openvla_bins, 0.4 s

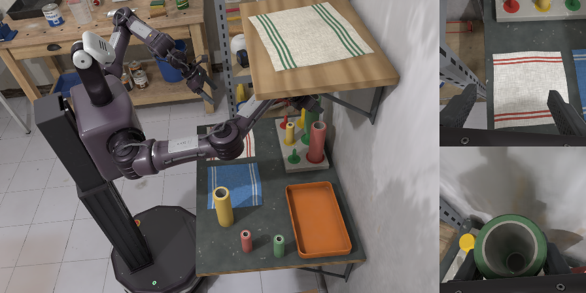R 369 -157 1344, 67 22 71, 48 60 -64, 54. L -28 -218 1440, 65 56 51, -11 73 -67, 85. Base. Camera 1114, -12 -68 -72

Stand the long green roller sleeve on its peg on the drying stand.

129 134 133 128 128 128 111 128 128 128 128 128 128 197 128 128 128
